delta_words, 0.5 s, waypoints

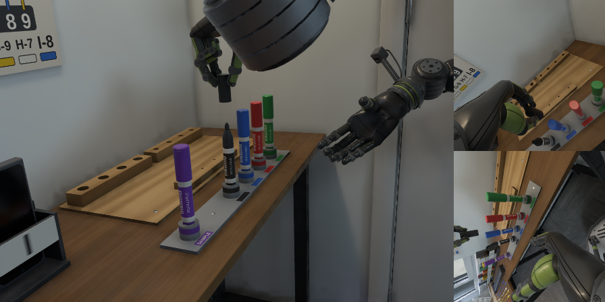R 199 202 743, -67 -8 -74, -49 79 37, 96, tips 15 -12 123, 21 106 124, 4 106 125, -13 107 122, -28 104 102. L -13 104 747, 0 100 0, 83 0 -55, 14, tips 15 -31 124, 24 -60 125, 6 -60 125, -10 -43 56, -22 -42 51. Camera 1045, -2 30 95, 100 6 0

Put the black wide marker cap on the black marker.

R right 0t500500500 L right 2 down 7 near 61 ccw 1 close 14t501483495i499507498m500509496r500500500l501501501
